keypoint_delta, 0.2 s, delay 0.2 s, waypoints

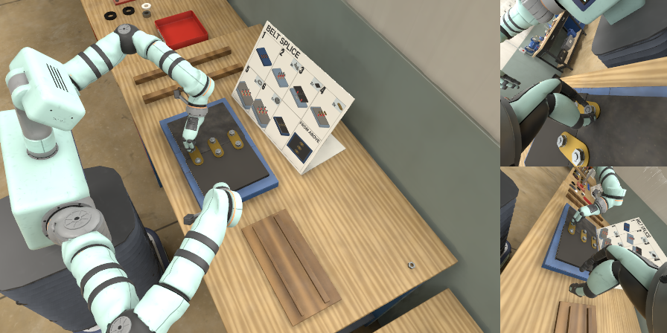R -73 889 467, 0 100 0, -3 0 100, 17, tips 13 19 105, 13 60 105, 5 36 62. L -181 978 728, 1 100 0, 23 0 97, 8, tips 14 -26 104, 13 -54 106, 6 -38 53. Base. Camera 1887, 0 83 55, 100 0 0

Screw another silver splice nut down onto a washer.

R500500501500499494500499503t500500500i500500500m500500500 L501499500502501511497501490t500508500i500493500m500501505 B500500500
